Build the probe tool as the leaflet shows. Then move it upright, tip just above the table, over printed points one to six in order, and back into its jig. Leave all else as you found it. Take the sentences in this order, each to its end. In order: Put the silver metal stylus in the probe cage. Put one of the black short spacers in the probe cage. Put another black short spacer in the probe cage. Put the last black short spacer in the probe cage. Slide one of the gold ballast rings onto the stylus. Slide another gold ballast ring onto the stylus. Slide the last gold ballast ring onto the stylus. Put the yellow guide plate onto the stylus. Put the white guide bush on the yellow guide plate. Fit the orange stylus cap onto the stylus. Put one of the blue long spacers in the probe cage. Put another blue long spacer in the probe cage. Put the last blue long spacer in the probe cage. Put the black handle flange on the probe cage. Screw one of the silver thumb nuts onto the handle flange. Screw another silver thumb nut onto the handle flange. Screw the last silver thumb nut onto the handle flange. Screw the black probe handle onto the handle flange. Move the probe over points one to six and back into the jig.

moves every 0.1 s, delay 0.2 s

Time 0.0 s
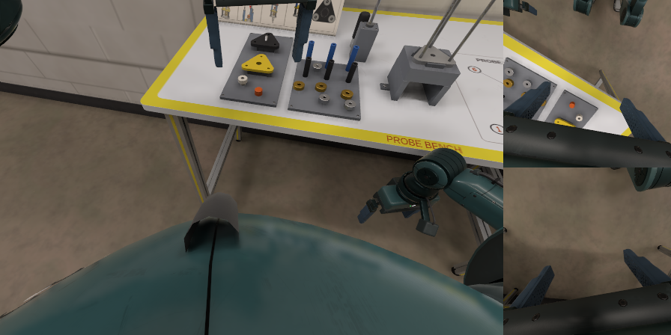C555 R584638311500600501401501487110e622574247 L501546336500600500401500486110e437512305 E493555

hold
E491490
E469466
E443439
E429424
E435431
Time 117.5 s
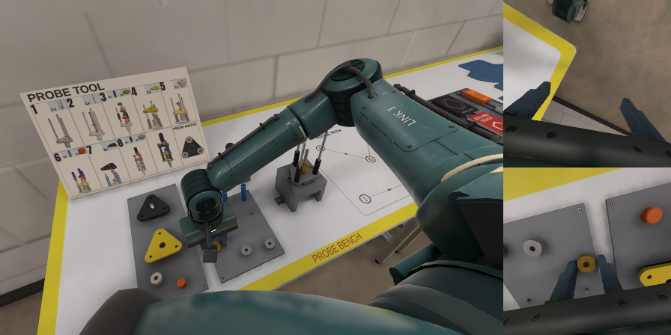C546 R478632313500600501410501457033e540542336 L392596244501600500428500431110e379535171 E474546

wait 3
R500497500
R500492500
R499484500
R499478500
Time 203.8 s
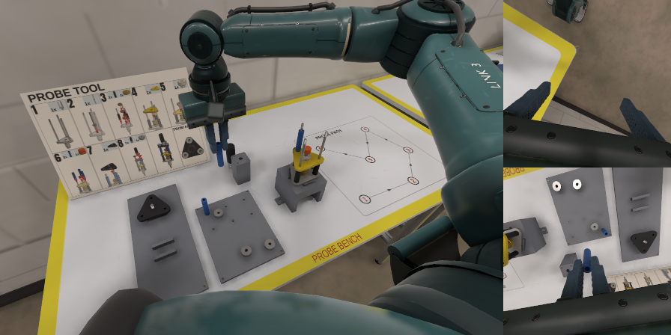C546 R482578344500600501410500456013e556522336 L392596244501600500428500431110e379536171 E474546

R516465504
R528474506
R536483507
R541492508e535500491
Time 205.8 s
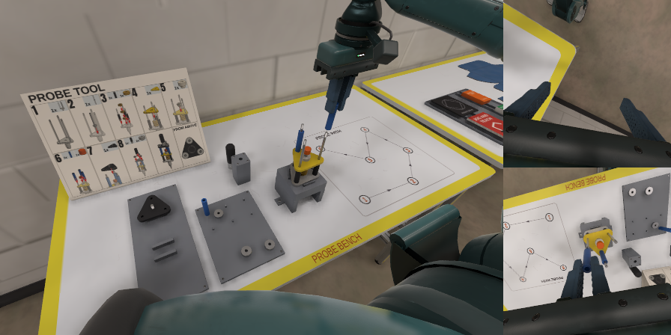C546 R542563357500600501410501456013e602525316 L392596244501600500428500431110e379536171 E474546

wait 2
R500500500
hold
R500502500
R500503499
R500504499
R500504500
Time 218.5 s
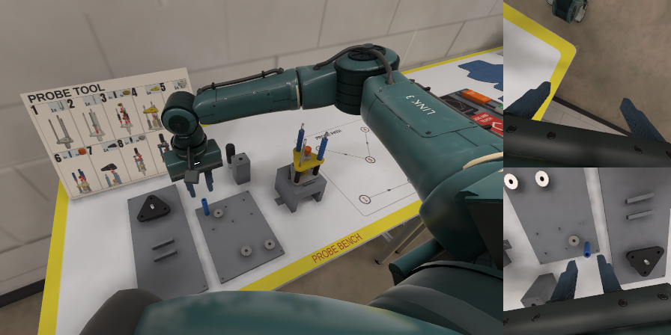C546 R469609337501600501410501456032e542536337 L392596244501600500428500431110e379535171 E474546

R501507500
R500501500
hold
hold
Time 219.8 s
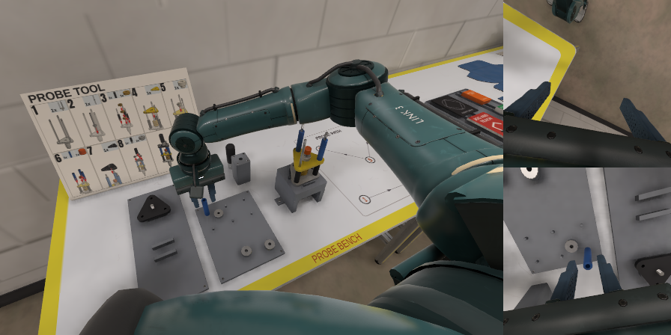C546 R469620338500600501410501457032e541543336 L392596244501600500428500431110e379536171 E474546

hold
R499500500500500500468
hold
R500500500
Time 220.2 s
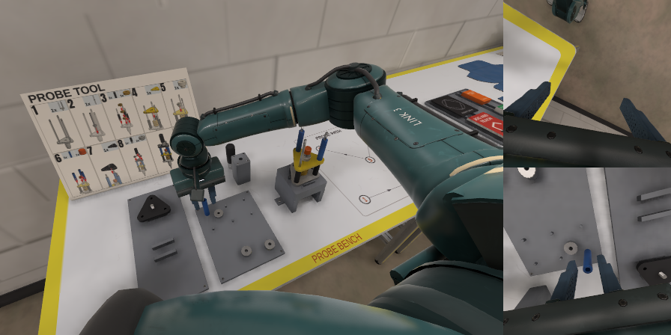C546 R469622338500600501410501456032e541544336 L392596244501600500428500431110e379535171 E474546

hold
hold
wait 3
R500496500
R500491500
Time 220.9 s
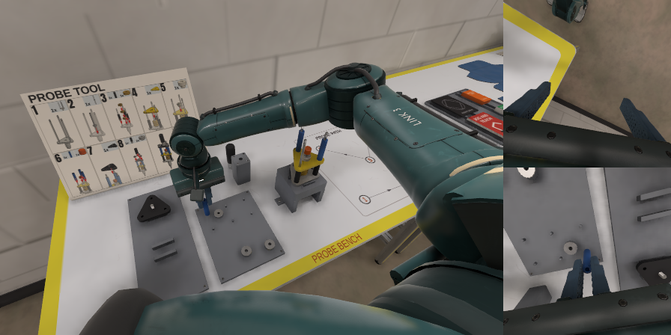C546 R469622338500600501410501456013e540544336 L392596244501600500428500431110e379536171 E474546

R500484500
R500477499
R500469499
R500463501
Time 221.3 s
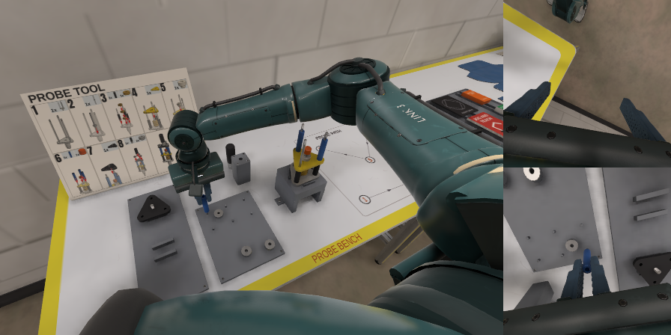C546 R469618338500600501410501457013e541542336 L392596244501600500428500431110e379536171 E474546

R499458501
R499455499
R499453500e502475499
R499454501
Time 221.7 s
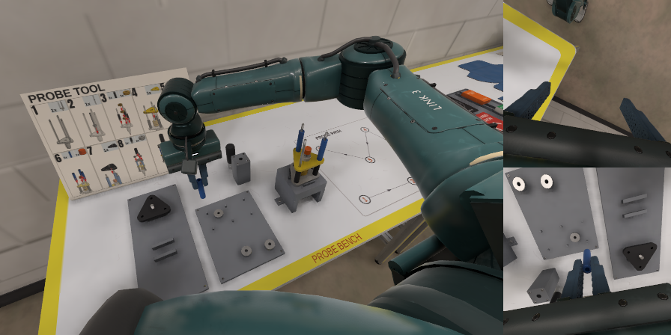C546 R469600338500600501410500457013e543535337 L392596244501600500428500431110e379536171 E474546

R500455502
R501455501
R504455501
R508456501e506477496
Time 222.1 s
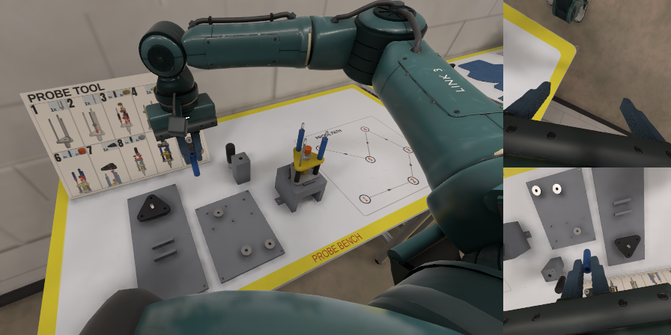C546 R469582338500600501410500456013e544525336 L392596244501600500428500431110e379535171 E474546

R517461503
R528469505
R537481507
R542491508
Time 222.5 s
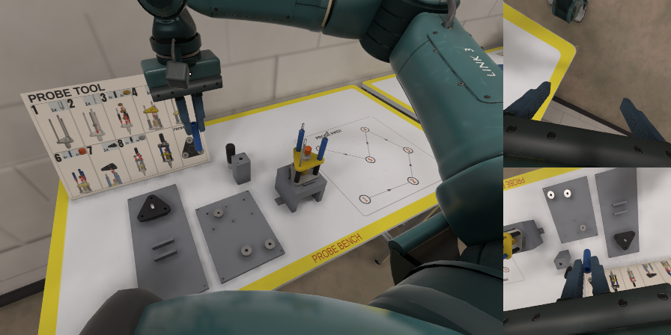C546 R473564339500600501410501456013e547516335 L392596244501600500428500431110e379536171 E474546

R545498509
R547500509e543504492
R546500509
R545500508
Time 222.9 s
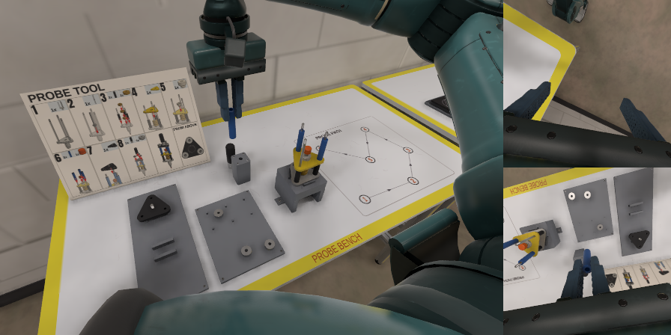C546 R490558342500600501410500456013e563516334 L392596244501600500428500431110e379535171 E474546

R545501508
R545501508
R543501508
R540502508e529505483
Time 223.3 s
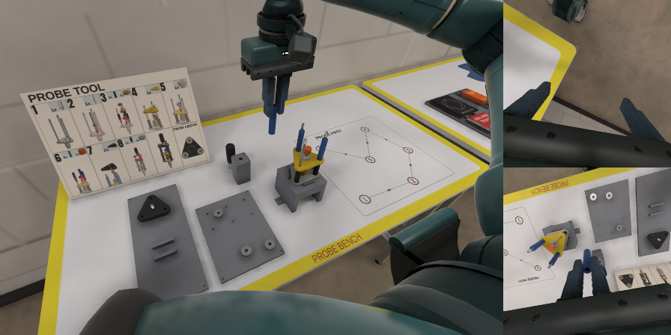C546 R510558346500600501410500456013e581519329 L392596244501600500428500431110e379535171 E474546

R531507506
R521510504
R511511502
R503509500
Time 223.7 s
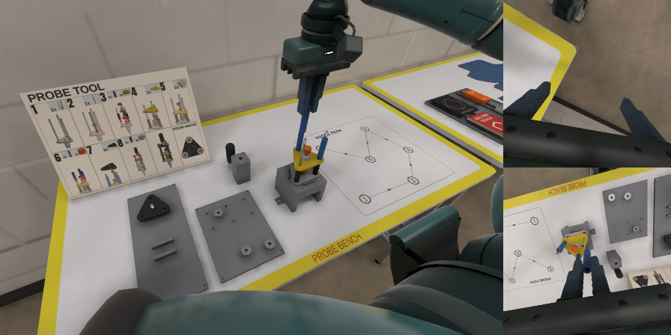C546 R527560349500600501410500456013e594522322 L392596244501600500428500431110e379535171 E474546

hold
R500502500
hold
hold
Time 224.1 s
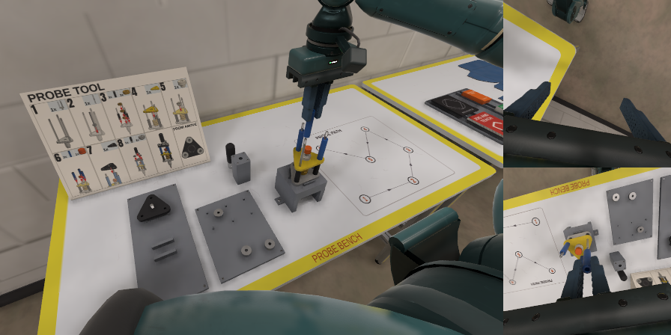C546 R529563350500600501410501456013e596524321 L392596244501600500428500431110e379535171 E474546

R499500500
hold
R499501500
R499502500
R499502499
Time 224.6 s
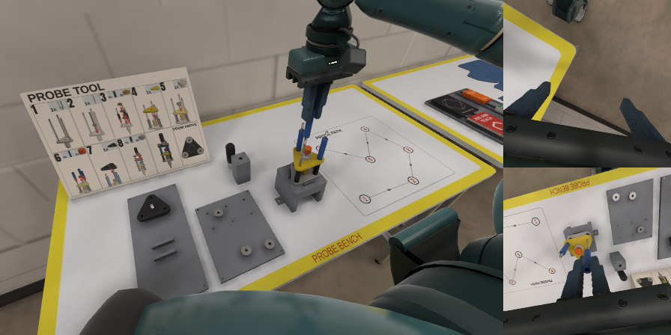C546 R529563350500600501410501456013e596524321 L392596244501600500428500431110e379535171 E474546

R500503499
R500503500
R500503501
R500503500
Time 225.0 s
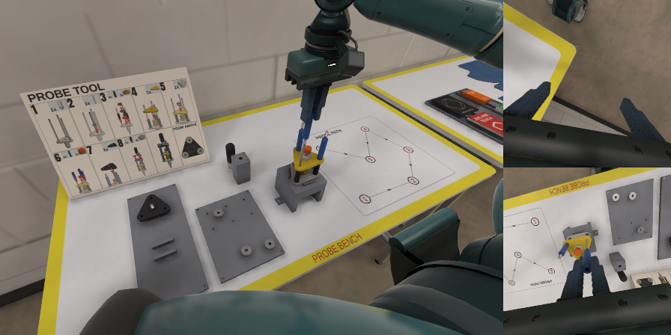C546 R529564349500600501410501456013e596524321 L392596244501600500428500431110e379535171 E474546

R500504500
R500504500
R500503499
R500503499
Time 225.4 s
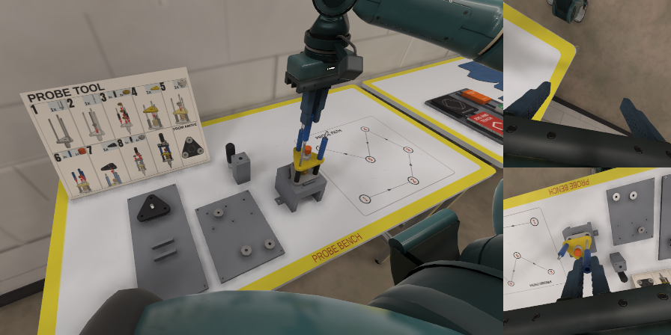C546 R529566350500600501410501456013e596525321 L392596244501600500428500431110e379535171 E474546

hold
R500501500
hold
hold
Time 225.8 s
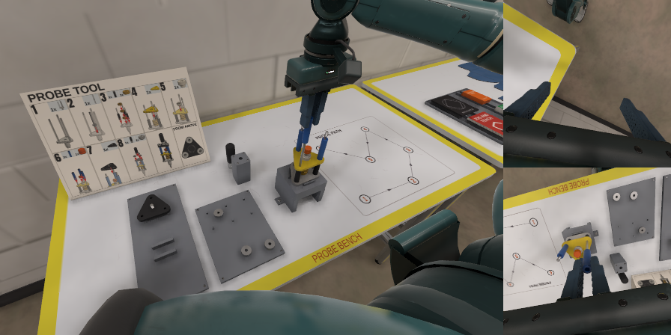C546 R529567349500600501410501457013e596525321 L392596244501600500428500431110e379535171 E474546

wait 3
R500501500
hold
hold
R500501500
hold
R500502500
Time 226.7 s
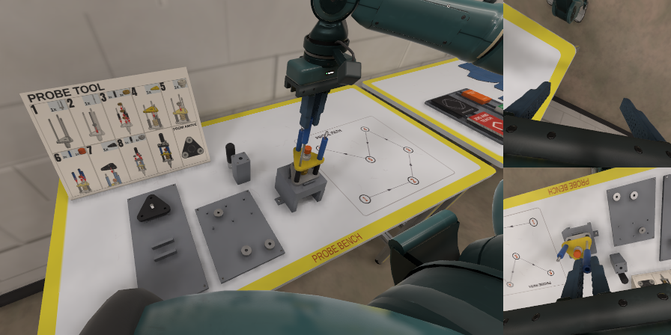C546 R529567349500600501410501456013e596525321 L392596244501600500428500431110e379535171 E474546

hold
R501502500
R501504500
R500506500
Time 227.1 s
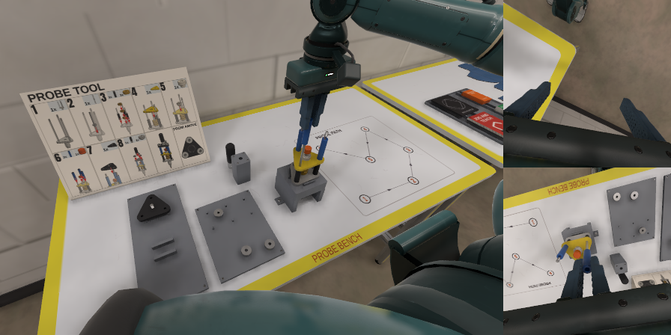C546 R529568349500600501410501456013e597525321 L392596244501600500428500431110e379535171 E474546

R500500500
hold
hold
hold
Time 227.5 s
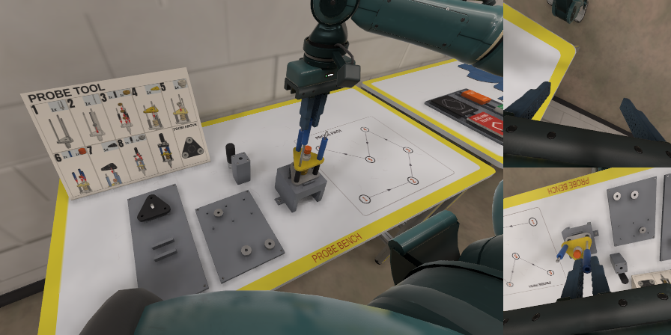C546 R529568349500600501410501456013e597525321 L392596244501600500428500431110e379536171 E474546

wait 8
R500501500
hold
R500501500
R500501500
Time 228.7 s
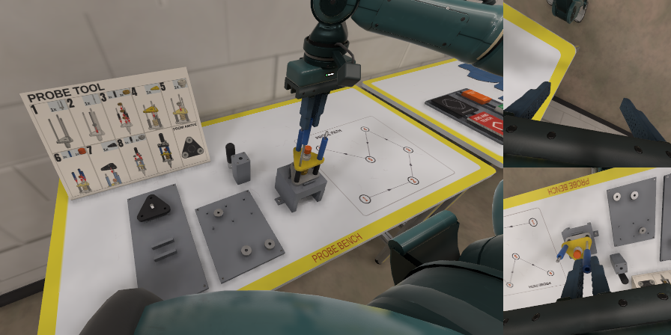C546 R529568349500600501410501456013e597525321 L392596244501600500428500431110e379535171 E474546

R500502500
R500502500
R500502500
R500503500
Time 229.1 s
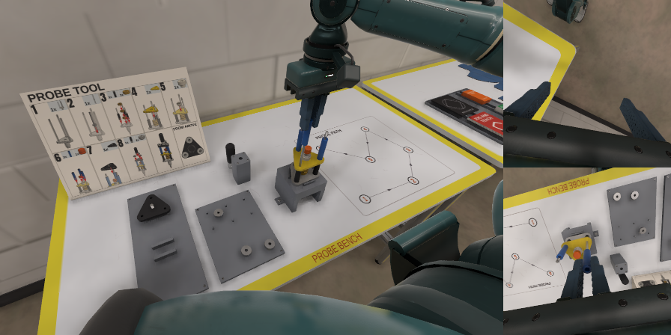C546 R529569349500600501410501456013e597526321 L392596244501600500428500431110e379535171 E474546

R500504500
R500505500
R500506500
R500506500
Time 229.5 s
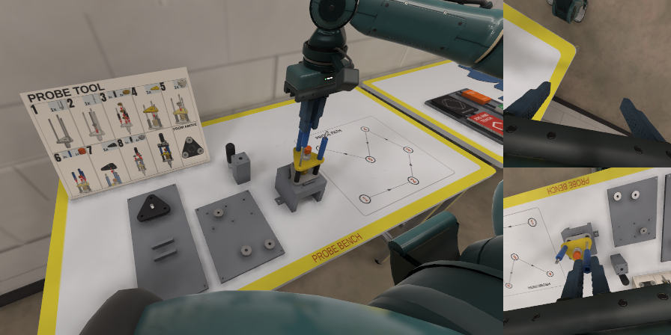C546 R529570349500600501410501456013e597526321 L392596244501600500428500431110e379535171 E474546

R500506500
R500506501
R500506501
R500505500
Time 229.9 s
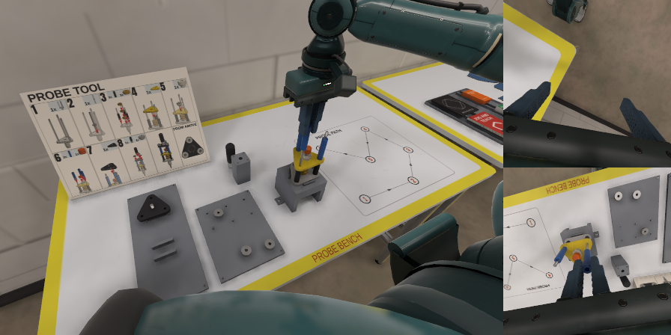C546 R529573349500600501410501456013e597527321 L392596244501600500428500431110e379535171 E474546

R500505500
R500506500
R500506500
R500506500
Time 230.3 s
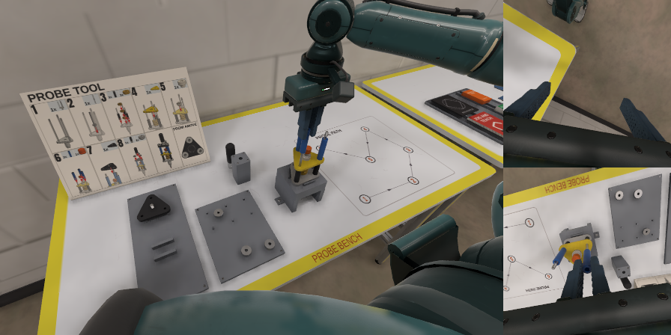C546 R529575350500600501410501456013e597528321 L392596244501600500428500431110e379535171 E474546

R500505501
R500505501
R500506500
R500507500
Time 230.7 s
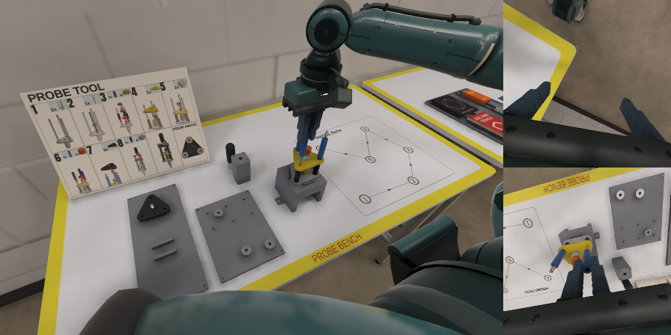C546 R529577350500600500410501456013e597528321 L392596244501600500428500431110e379535171 E474546

R500506500
R500505500
R500505500
R500506500
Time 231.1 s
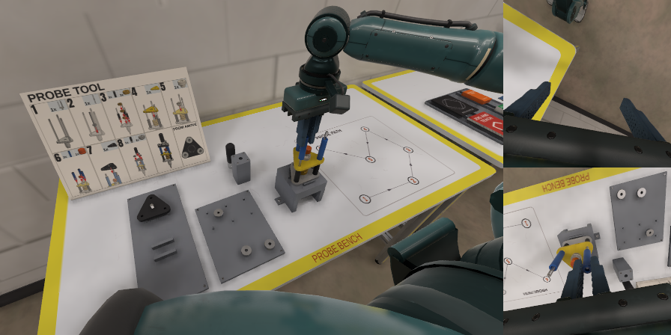C546 R529580350500600501410501457013e597529320 L392596244501600500428500431110e379535171 E474546

R500506500
R500506500
R500506500
R501506500
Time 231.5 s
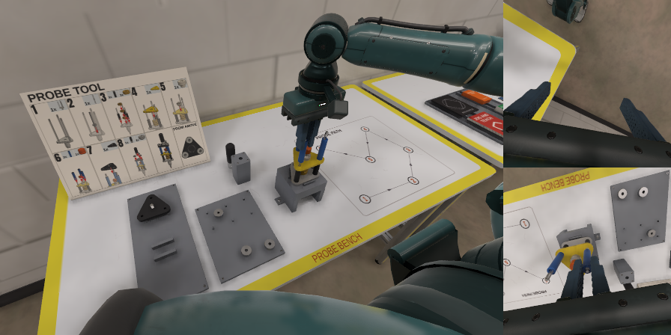C546 R529582350500600501410501456013e597530320 L392596244501600500428500431110e379535171 E474546

R501505500
R500505500
R499505500
hold
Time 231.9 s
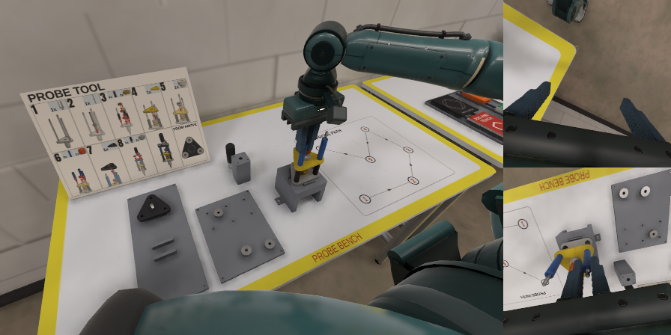C546 R529585350500600501410500456013e598531320 L392596244501600500428500431110e379535171 E474546

hold
R500500500500500500514
R500500500500500500513
hold
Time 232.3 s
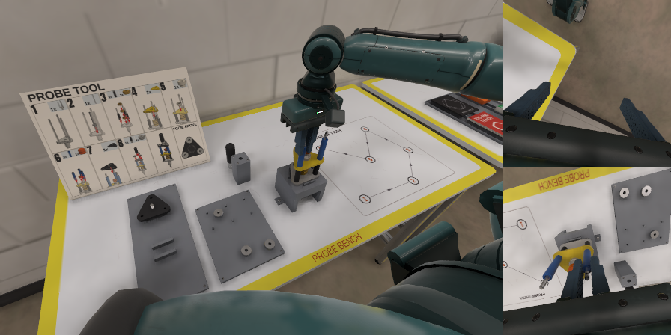C546 R529586350500600501410501457013e597531321 L392596244501600500428500431110e379535171 E474546

hold
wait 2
R500497500
R500492500
R501484500
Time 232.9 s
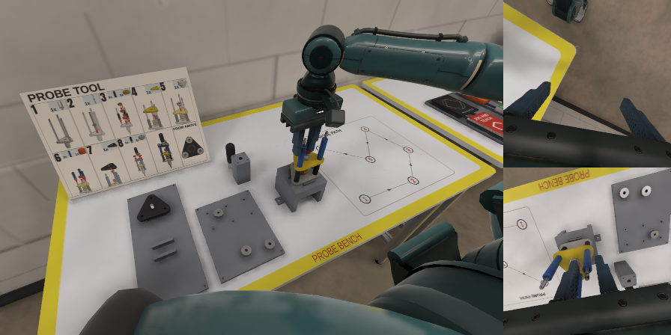C546 R529586350500600501410501456026e597531321 L392596244501600500428500431110e379535171 E474546

R500478500
R497471500
R491468499e492486505
R478476497
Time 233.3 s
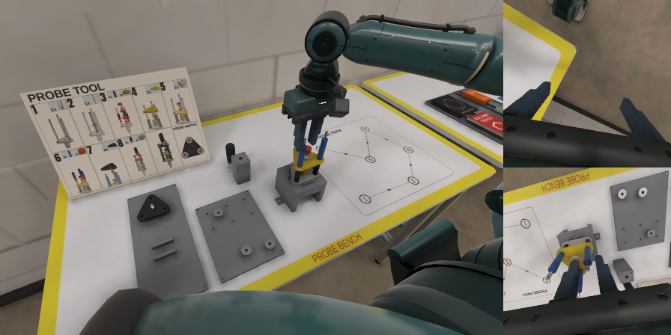C546 R529580350500600501410501457026e597530320 L392596244501600500428500431110e379535171 E474546

R464488495
R456495494
R455498494
R456500494
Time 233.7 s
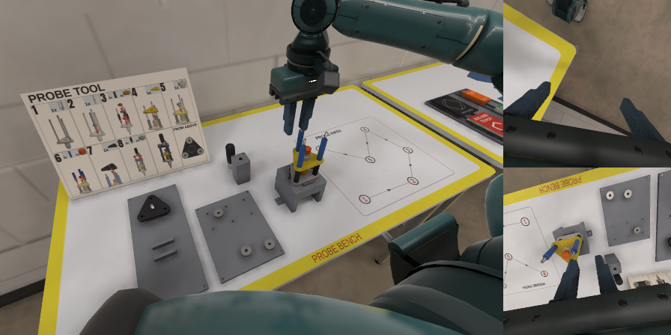C546 R520570348501600501410501457026e590525325 L392596244501600500428500431110e379536171 E474546

R456501494e462493514
R455502494500498501500
R455502494500495501540
R455502494500494500540
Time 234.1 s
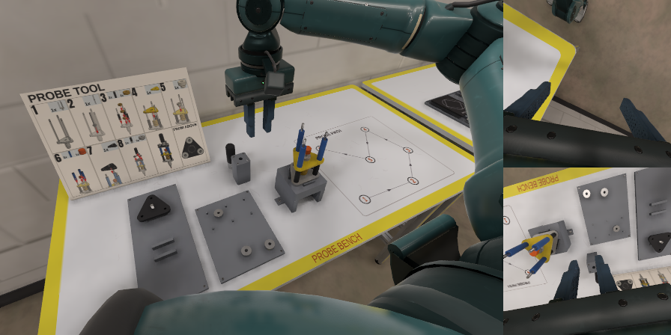C546 R501570345501600500410501457026e573522332 L392596244501600500428500431110e379535171 E474546

R455501494500493500540
R455500495500493501540e458495502
R456499495501493501540
R456498495501493500540
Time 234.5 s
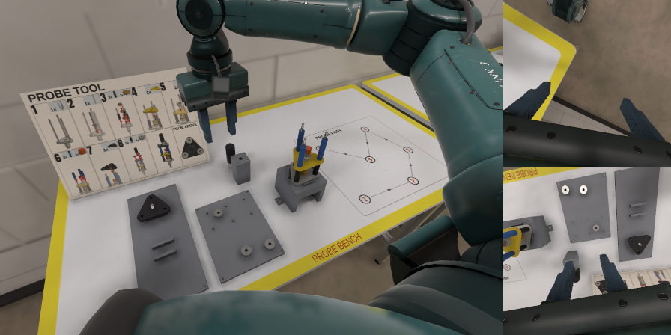C546 R481570343501600500414501449044e555521336 L392596244501600500428500431110e379535171 E474546

R455499495500493500532
R455501495500493501500
R456501495500493501500
R457502495500493501500
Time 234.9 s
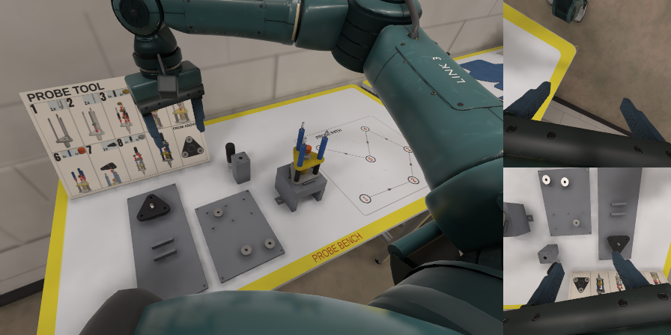C546 R462569340501600500420501441080e536520335 L392595244501600500428500431110e379535171 E474546

R458505494501493500500e458501484
R461514495501493500500
R466524496501493501500
R476535499500493501500
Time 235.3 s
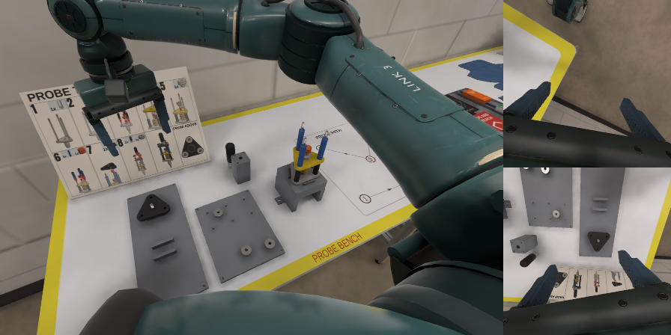C546 R443571338501600500426501432094e517521329 L392596244501600500428500431110e379535171 E474546

R486541501500494500500
R494544501500494500500
R498545501501493501500e498521500
R500545501501493501500
